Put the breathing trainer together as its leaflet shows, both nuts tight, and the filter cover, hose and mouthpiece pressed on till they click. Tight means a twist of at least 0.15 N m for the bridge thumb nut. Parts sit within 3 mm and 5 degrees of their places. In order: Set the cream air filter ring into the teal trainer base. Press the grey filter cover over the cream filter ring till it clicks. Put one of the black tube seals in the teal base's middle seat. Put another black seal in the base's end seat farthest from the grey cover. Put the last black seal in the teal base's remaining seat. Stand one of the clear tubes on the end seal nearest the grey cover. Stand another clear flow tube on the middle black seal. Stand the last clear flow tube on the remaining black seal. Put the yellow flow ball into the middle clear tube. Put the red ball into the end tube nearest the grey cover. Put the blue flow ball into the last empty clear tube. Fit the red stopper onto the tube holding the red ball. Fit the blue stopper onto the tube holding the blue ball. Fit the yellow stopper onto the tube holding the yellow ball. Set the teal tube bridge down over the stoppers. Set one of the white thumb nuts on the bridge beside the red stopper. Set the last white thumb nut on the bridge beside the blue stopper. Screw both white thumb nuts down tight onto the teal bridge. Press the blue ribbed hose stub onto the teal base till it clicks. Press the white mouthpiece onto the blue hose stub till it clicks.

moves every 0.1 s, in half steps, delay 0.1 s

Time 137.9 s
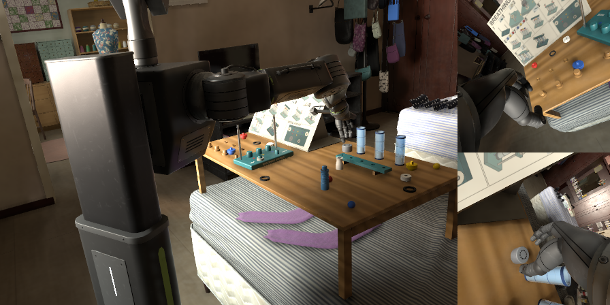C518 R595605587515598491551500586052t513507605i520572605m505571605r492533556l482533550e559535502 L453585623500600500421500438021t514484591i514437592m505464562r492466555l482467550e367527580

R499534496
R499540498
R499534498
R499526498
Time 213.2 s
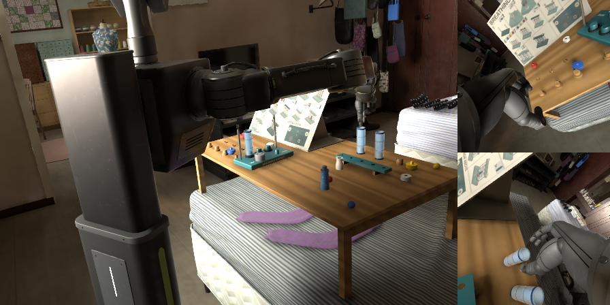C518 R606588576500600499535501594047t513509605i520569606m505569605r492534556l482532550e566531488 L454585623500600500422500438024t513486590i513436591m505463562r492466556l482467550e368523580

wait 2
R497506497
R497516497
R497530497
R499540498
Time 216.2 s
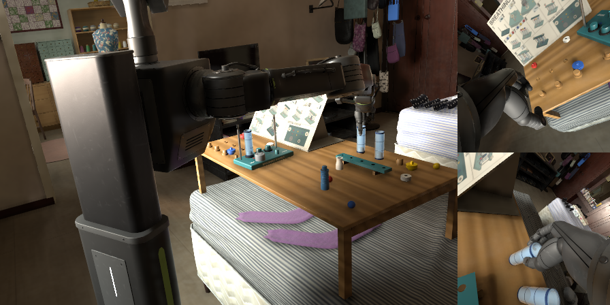C518 R605596576500600500535500594021t513522604i521555605m505556605r492533552l483533547e566535489 L454585623500600500422500438024t513486590i513436591m505463562r492466556l482467550e368523580

R462430501500498500500
R431434506500494500500r500500498l500500498
R397446508500492500500e504444478
R373458512500490500500
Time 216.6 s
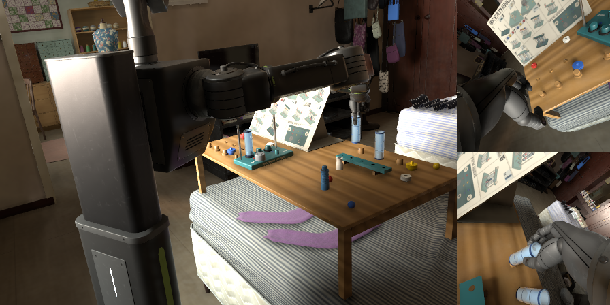C518 R599587577500600500533500594021t513522604i521555605m505556605r492533550l482533545e567530486 L454585623500600500422500438024t513486590i513436591m505463562r492466556l482467550e368523580

R358468513499488502500r500501499l500501499
R350474513499486502500
R347476514499486502500
R347476514499486502500e485464521
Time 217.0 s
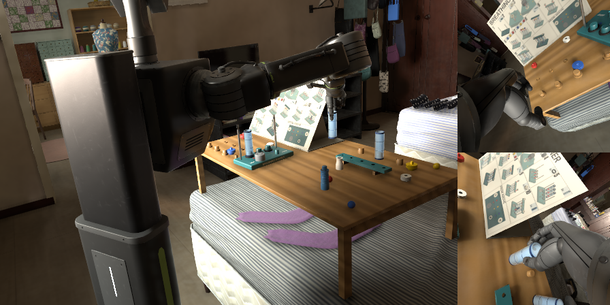C518 R579581580500600500528500596021t513522604i521555605m505556605r492534549l482533544e567522484 L454585623500600500422500438024t513486590i513436591m505463562r492466556l482467550e368523580

R347476514499486502500r500501499l500501499e481464530
R347476514499486502500e476464537
R347476516500486500500e473468542
R349478515500486500500e468470549
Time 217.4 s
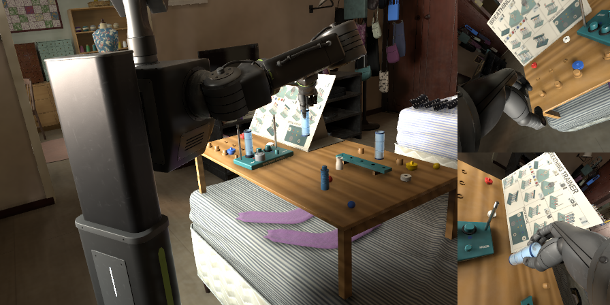C518 R558578582500600500522500598021t513522604i521555605m505556605r492535548l482534543e565516487 L454585623500600500422500438024t513486590i513436591m505463562r492466556l482467550e368523580

R349478515500486500500r499501499l500501500
R352482513499486502500
R360494514499488502500
R373510512499490502500e459494559
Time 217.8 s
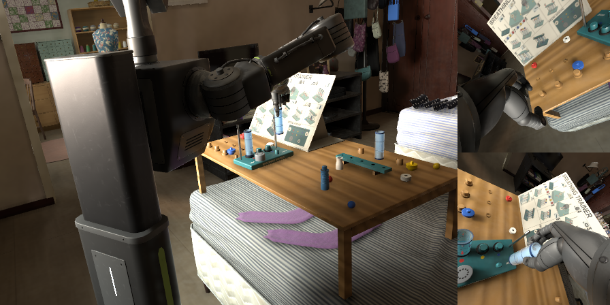C518 R532575585501600499514500599021t513522604i521555605m505556605r491536547l482535543e560511494 L454585623500600500422500438024t513486590i513436591m505463562r492466556l482467550e368523580

R399532509501492502500e465506554
R427548505502494501500
R458552502
R478546497
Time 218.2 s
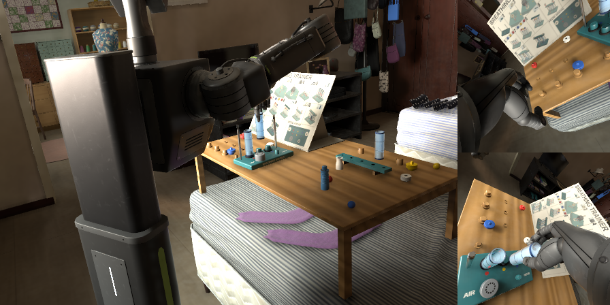C518 R517580588500600500510500600021t513522604i521555605m505556605r491536547l482535543e554511503 L454585623500600500422500438024t513486590i513436591m505463562r492466556l482467550e368523580

R492534498
R497524497
hold
hold
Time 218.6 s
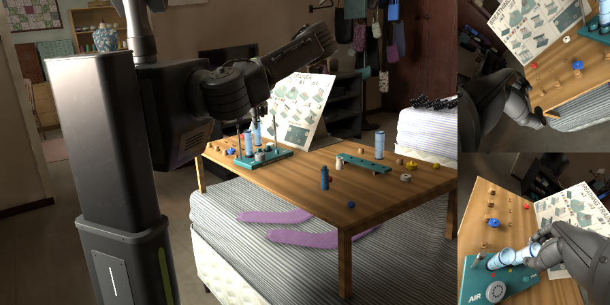C518 R515585588500600500509500600021t513522604i521555605m505556605r491536547l482535543e553515505 L454585623500600500422500438024t513486590i513436591m505463562r492466556l482467550e368523580

hold
R501500496
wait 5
R503498497
hold
hold
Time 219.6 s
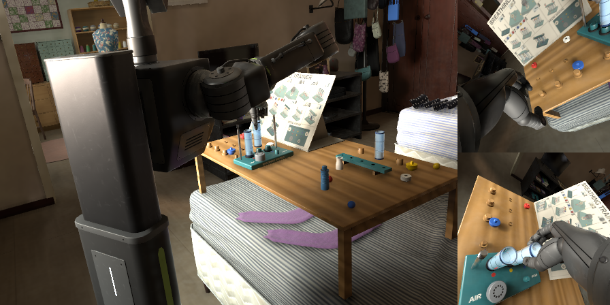C518 R515586588500600500509500600021t513522604i521555605m505556605r491536547l482535543e553515505 L454585623500600500422500438024t513486590i513436591m505463562r492466556l482467550e368523580

hold
Rt503521493m499489496
R501502498
R501504498
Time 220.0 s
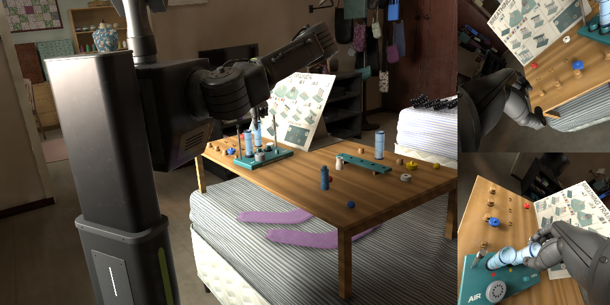C518 R515586588500600500509500600021t514522604i521555605m505556605r491536547l482535543e554515505 L454585623500600500422500438024t513486590i513436591m505463562r492466556l482467550e368523580

R500506500498500499500
R500506500499500498500
R500508500
R501510498
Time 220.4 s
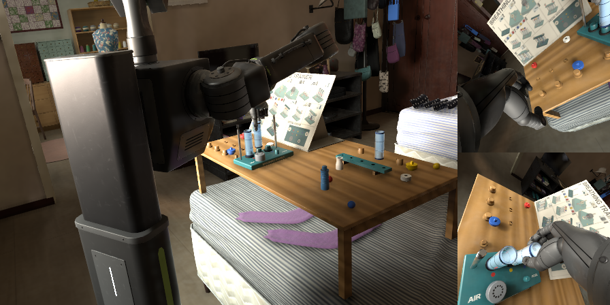C518 R515587588501600499509501600021t515522604i520555605m504556605r491536547l482535543e553516506 L454585623500600500422500438024t513486590i513436591m505463562r492466556l482467550e368523580

R501512498
R501512496
R501514498
R501512498
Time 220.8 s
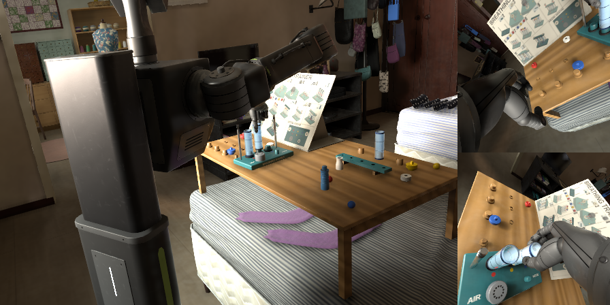C518 R515589588501600499509501600021t515522604i520555605m504556605r491536547l482535543e553517507 L454585623500600500422500438024t513486590i513436591m505463562r492466556l482467550e368523580

R501514498t500521493m501489496
R501512496
R501514496
R501512496
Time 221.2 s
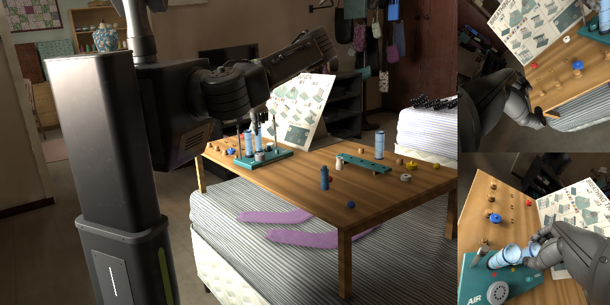C518 R515591588501600499509501600021t514522604i521555605m505556605r491536547l482535543e553518507 L454585623500600500422500438024t513486590i513436591m505463562r492466556l482467550e368523580

R501512498
R501512498
hold
R501500498
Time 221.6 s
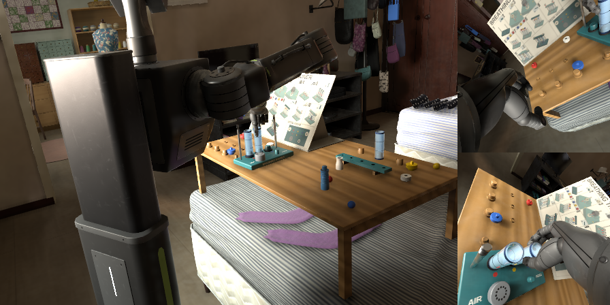C518 R515592588501600499509500600021t514521604i521554605m505556605r491536547l482535543e553519507 L453585623500600500422500438024t513486590i513436591m505463562r492466556l482467550e368523580

hold
hold
R501500496
R501500496
hold
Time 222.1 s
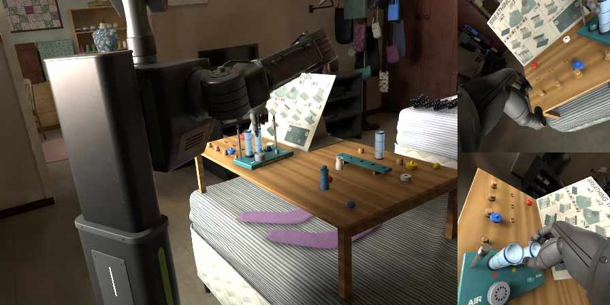C518 R515592588501600499509501600021t514521604i521554605m505556605r491536547l482535543e553519507 L454585623500600500422500438024t513486590i513436591m505463562r492466556l482467550e368523580

Rm500490496
Rt500510498i499495499m500495499
Rt500499500i500501500m499500500
Rm500501500
Rt500499500i500501500m500502500
Rt500499500i500502500m501502500
R501500496t500497500i500503500m500503500
Rt500493500i499509500m500507500r500498502l500499501
Rt499494500r500498505l501498504
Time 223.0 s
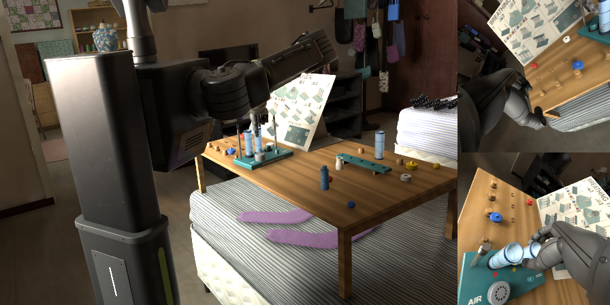C518 R515592588501600499509501600027t514519605i521557605m505559605r491536547l482535543e553519507 L454585623500600500422500438024t513486590i513436591m505463562r492466556l482467550e368523580

Rt499497500i499505500r500499505l500499503
Ri500501500r500500503l501499504
Rr500500502l500499503
Rr500500502l501499503
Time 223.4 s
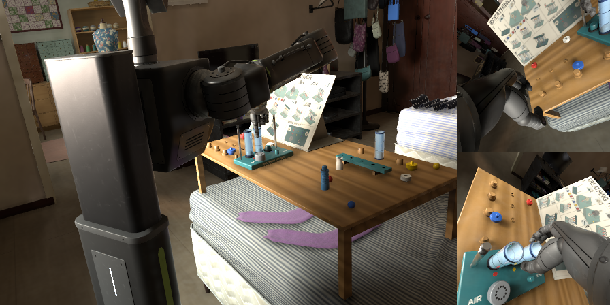C518 R515592588501600499509501600040t513513605i520565605m505565605r491534552l482534546e553519507 L454585623500600500422500438024t513486590i513436591m505463562r492466556l482467550e368523580

R501492498
R501480498r500500502
R501458496l500500501
R504434495500498500500
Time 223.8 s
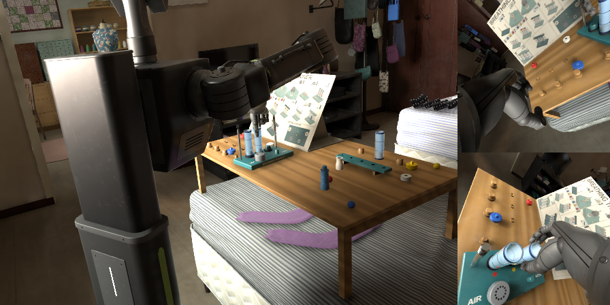C518 R515592588501600499509501600040t513513605i520565605m505565605r491534554l482533549e553519507 L454585623500600500422500438024t513486590i513436591m505463562r492466556l482467550e368523580

R524422489t500496500i500504500m500504500
R554420481501494498500e522458454
R588438472499494496500
R615462464499492496500
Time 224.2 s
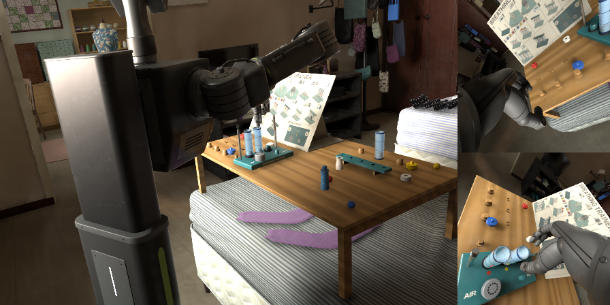C518 R518581587502600499508501600045t513510605i520568605m505568605r491534555l482533550e555514503 L453585623500600500422500438024t513486590i513436591m505463562r492466556l482467550e368523580

R632484459500490494500
R641500457500490494500e548518418
R643508456500488494500e542522425
R645512456500490492500e535526431
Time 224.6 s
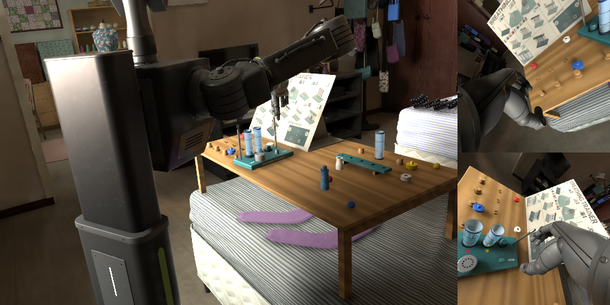C518 R537577582504600499503500600047t513509605i520569605m505569605r491534555l482533550e562513491 L454585623500600500422500438024t513486590i513436591m505463562r492466556l482467550e368523580

R645514456500488492500e531528434
R645514456500488492500e527532439
R646514454500488492500e523534446
R646512454502488492500e519534451
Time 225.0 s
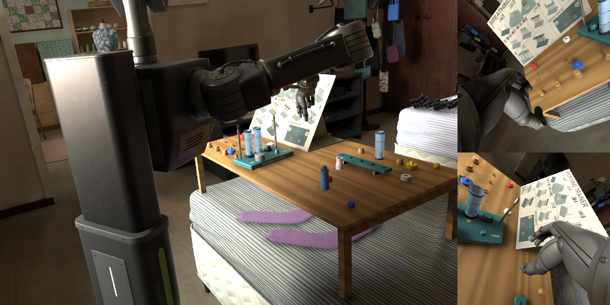C518 R559579575508600500497501600047t513509605i520569605m505569605r491534555l482533550e567517480 L454585623500600500422500438024t513486590i513436591m505463562r492466556l482467550e368523580

R645512456502490492500
R645512456502490492500
R643514456500490492500
R643514456500490492500
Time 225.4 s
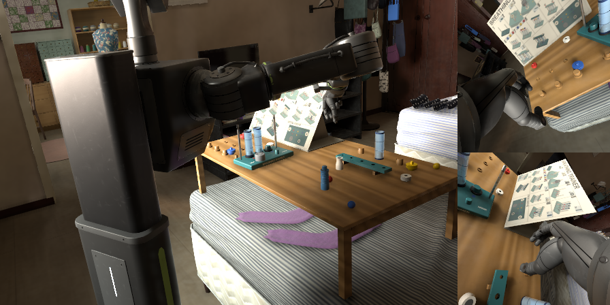C518 R582581569512599501491500600047t513509605i520569605m505569605r491534555l482533550e570523473 L454585623500600500422500438024t513486590i513436591m505463562r492466556l482467550e368523580

R634514457500490492500
R625516461502492492500
R605518465502492494500
R584522471e495528530
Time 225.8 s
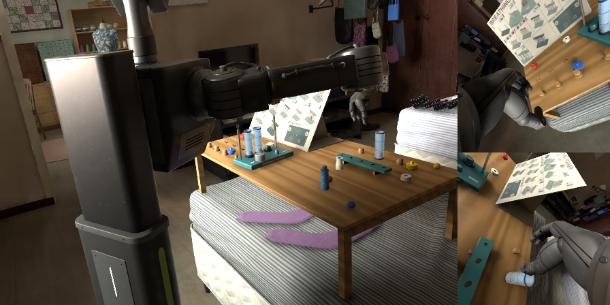C518 R603583562515599502486500599047t513509605i520569605m505569605r491534555l482533550e571529472 L454585623500600500422500438024t513486590i513436591m505463562r492466556l482467550e368523580

R556522480e494520527
R533520489
R516514495
R505508497
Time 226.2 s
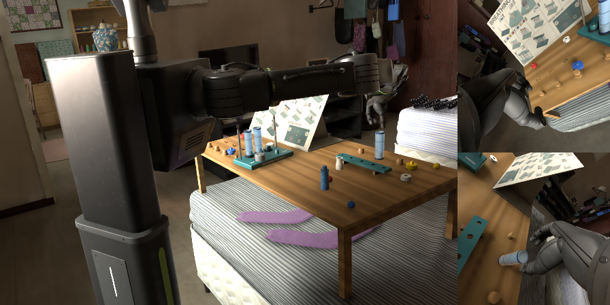C518 R614586559516599503483500599047t513509605i520569605m505569605r491534555l482533550e570533476 L454585623500600500422500438024t513486590i513436591m505463562r492466556l482467550e368523580

R501502498501500498500
hold
hold
hold
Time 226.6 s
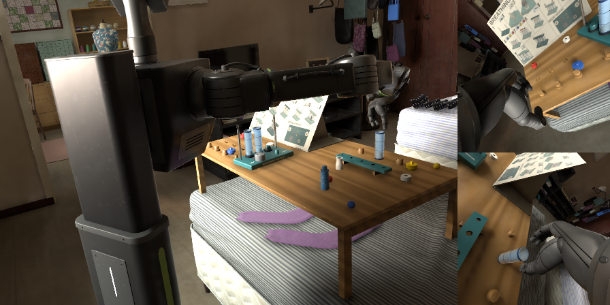C518 R615588559517599503483500599047t513509605i520569605m505569605r491534555l482533550e570534476 L454585623500600500422500438024t513486590i513436591m505463562r492466556l482467550e368523580

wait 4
R496498499
hold
hold
hold
R499506498
R499516498
R497530497
